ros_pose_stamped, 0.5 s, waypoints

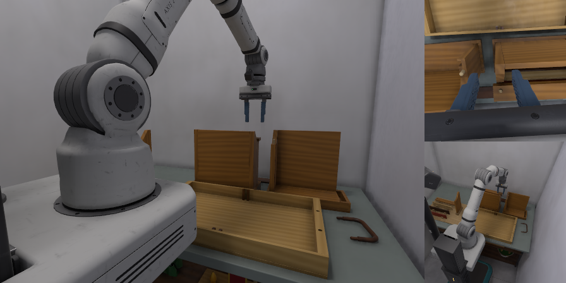R 618 -85 306, -4 -1 -100, -11 99 0, 46. Base. Camera -180 -320 343, 88 46 -15, 46 -89 -1
pose: {position: {x: 0.6183, y: -0.0849, z: 0.3061}, orientation: {x: 0.057, y: -0.998, z: 0.004, w: 0.021}}
gripper: {position: 0.0458}
base: {forward: 0.0000, left: 0.0000, turn_left: 0.000}

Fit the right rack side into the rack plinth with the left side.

pose: {position: {x: 0.5329, y: 0.0951, z: 0.3002}, orientation: {x: 0.048, y: -0.999, z: 0.001, w: 0.023}}
